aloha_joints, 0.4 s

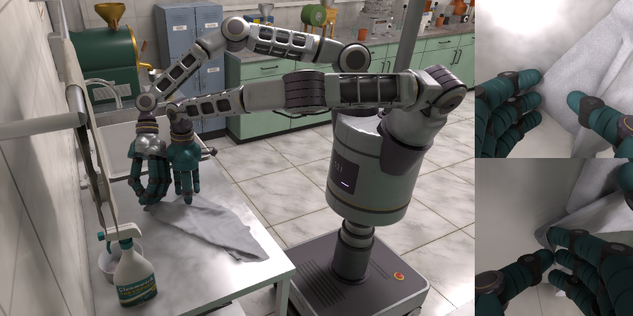R joints 25 64 24 64 -6 45 -145, 913 -179 928, 22 55 -81, -68 68 28, 0, tips 0 -14 231, 37 4 233, 0 13 236, -37 2 233. L joints -5 82 42 64 -69 70 -46, 761 -194 889, 1 1 -100, 27 96 1, 38, tips 0 35 232, 37 -32 234, 0 -31 234, -37 -32 235. Torso joints 177. Camera 1034 856 1695, -36 -78 -52, -91 42 0
[-0.080, 1.424, 0.729, 1.120, -1.202, 1.217, -0.801, 0.19, 0.000, 0.035, 0.232, 0.037, -0.032, 0.234, 0.000, -0.031, 0.234, -0.037, -0.032, 0.235, 0.443, 1.123, 0.411, 1.114, -0.109, 0.787, -2.534, 0.00, 0.000, -0.014, 0.231, 0.037, 0.004, 0.233, 0.000, 0.013, 0.236, -0.037, 0.002, 0.233, 0.177]

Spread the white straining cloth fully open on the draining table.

[-0.080, 1.435, 0.726, 1.109, -1.200, 1.216, -0.807, 0.16, 0.000, 0.031, 0.232, 0.037, -0.027, 0.234, 0.000, -0.027, 0.234, -0.037, -0.027, 0.235, 0.442, 1.123, 0.409, 1.114, -0.110, 0.786, -2.532, 0.00, 0.000, -0.007, 0.228, 0.037, 0.004, 0.233, 0.000, 0.003, 0.232, -0.037, 0.002, 0.233, 0.177]
